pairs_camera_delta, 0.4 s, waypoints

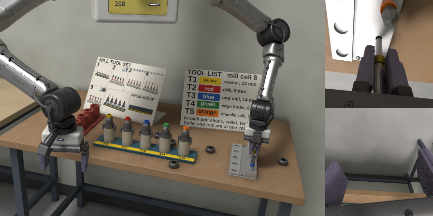R -260 150 905, -6 93 37, -100 -5 -4, 94. L 366 170 1358, -6 93 37, 97 14 -21, 15. Base. Camera 736, 6 -92 -38

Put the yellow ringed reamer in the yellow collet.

R: position x=+0 y=+0 z=+0 | L: position x=-32 y=-100 z=-30 rotation rx=+0.0 ry=+0.0 rz=+0.1 grip=-7 | base forward=+0 left=+0 turn_left=+0.0
